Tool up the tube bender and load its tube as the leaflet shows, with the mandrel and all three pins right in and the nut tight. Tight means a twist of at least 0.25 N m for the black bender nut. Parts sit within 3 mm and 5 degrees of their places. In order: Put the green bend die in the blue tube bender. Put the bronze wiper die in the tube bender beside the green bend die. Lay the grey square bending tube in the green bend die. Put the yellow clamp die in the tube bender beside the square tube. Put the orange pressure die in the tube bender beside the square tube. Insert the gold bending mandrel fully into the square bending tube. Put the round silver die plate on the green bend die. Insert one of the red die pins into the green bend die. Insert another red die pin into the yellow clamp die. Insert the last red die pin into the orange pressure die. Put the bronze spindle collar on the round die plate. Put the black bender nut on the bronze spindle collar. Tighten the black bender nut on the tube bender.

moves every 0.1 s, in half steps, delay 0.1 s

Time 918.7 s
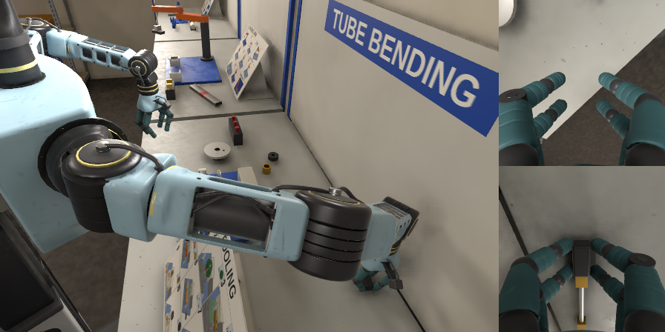C538 R577665355500600500400500493017t519484632i519517632m481517632r481483632e526570313 L427632473500600500437500422035t519526631i519474631m481474631r481526631e352561474

Rt500515493i500477489m500477489r500521490
Rt500523488i500466480m500466480r500531481
Rt500524487i500464477m500464477r500534478
Ri500464477m500464477
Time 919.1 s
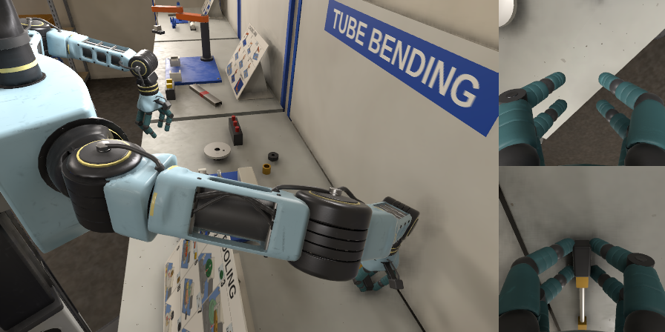C538 R577665355500600500400500492014t519485631i519516631m481515631r481485631e526570313 L427632473500600500437500422035t519526631i519474631m481474631r481526631e352561474

Rr500533479
L498500499500498500500
R497488500 L505498494496492502500
R494474500 L513496485493480502500
R478450510500498500500 L527494471485460505500
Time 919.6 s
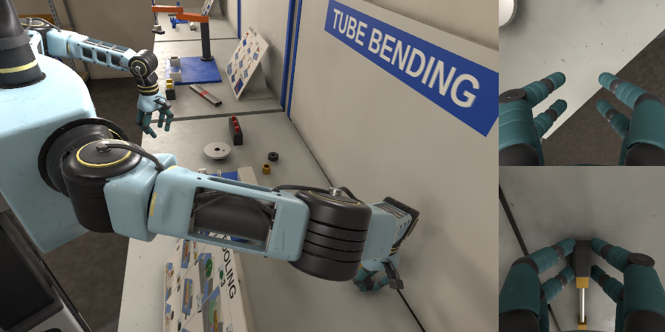C538 R577665355500600500400500492013t519486630i519515631m481515631r481486631e526570313 L427632473500600500438500422035t519526631i519474631m481474631r481526631e352561475

R455430522503494500500 L542492457478440507500
R422420542503490500500 L555490447471422512500
R394422557504488501500 L562488440469412515500
R380428563504486501500 L567488436466406521500
